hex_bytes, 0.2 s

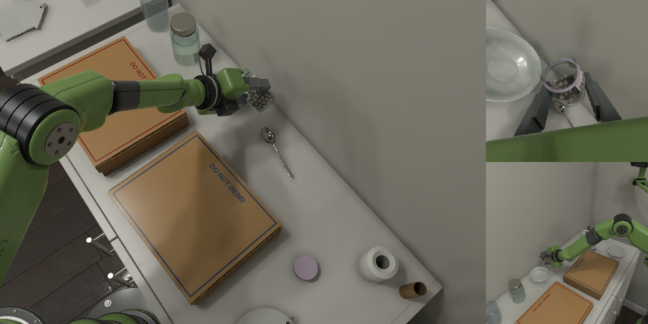R 57 668 479, 69 58 44, 62 -78 5, 54. Camera 758, 4 91 42, 100 -4 0

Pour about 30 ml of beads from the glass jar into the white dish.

80880280E7E88037B192C
